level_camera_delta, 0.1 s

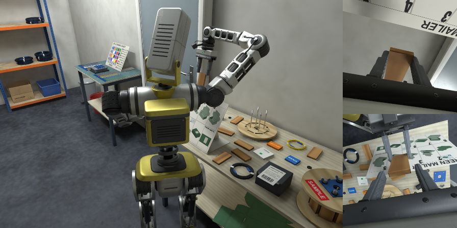R 165 402 1290, -16 98 -13, -62 0 79, 61. L 143 499 1274, 79 0 61, -61 -1 79, 45. Base. Camera 1620, -1 46 89, 100 2 0

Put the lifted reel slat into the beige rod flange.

R498512499500500500500 L500500500500500500490 B500500500
